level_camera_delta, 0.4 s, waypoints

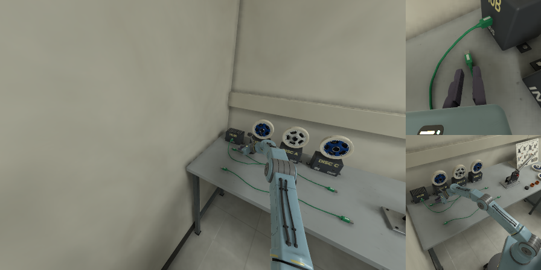R 285 582 829, -60 47 65, 74 0 68, 18. Base. Camera 625, 0 50 87, 100 0 0

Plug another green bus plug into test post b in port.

R482524514500496500500 B500500500
